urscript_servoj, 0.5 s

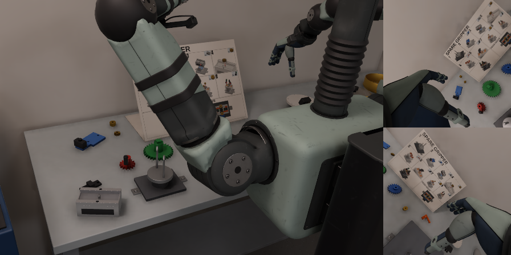R joints 170 39 37 124 54 -15 -16, 447 -223 1104, 0 0 -100, 100 0 0, 81, tips 13 -10 103, 18 89 104, 3 90 105, -11 90 102. L joints 163 32 46 108 59 -22 -20, 486 192 1157, 0 0 -100, -100 0 0, 81, tips 13 10 103, 20 -89 104, 5 -89 105, -9 -33 60. Torso joints 693. Base. Camera -393 536 1520, 76 -42 -51, -45 -89 6
servoj([2.9650, 0.6879, 0.6439, 2.1675, 0.9464, -0.2536, -0.2757]) # right
rq_move(0) # right
set_thumb([0.013, -0.010, 0.103]) # right
set_index([0.018, 0.089, 0.104]) # right
set_middle([0.003, 0.090, 0.105]) # right
set_ring([-0.011, 0.090, 0.102]) # right
servoj([2.8453, 0.5562, 0.8032, 1.8806, 1.0345, -0.3813, -0.3482]) # left
rq_move(0) # left
set_thumb([0.013, 0.010, 0.103]) # left
set_index([0.020, -0.089, 0.104]) # left
set_middle([0.005, -0.089, 0.105]) # left
set_ring([-0.009, -0.033, 0.060]) # left
set_torso([0.693])
set_base([0.000, 0.000, 0.0000])

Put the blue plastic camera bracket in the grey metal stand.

servoj([2.8797, 0.7808, 0.6856, 2.1149, 0.9550, -0.2320, -0.4646]) # right
servoj([2.7382, 0.5900, 0.8220, 1.8591, 1.0705, -0.2800, -0.3504]) # left
rq_move(37) # left
set_thumb([0.013, 0.001, 0.104]) # left
set_index([0.020, -0.076, 0.106]) # left
set_middle([0.005, -0.079, 0.105]) # left
set_ring([-0.008, -0.034, 0.056]) # left
set_base([0.000, 0.000, -0.0001])
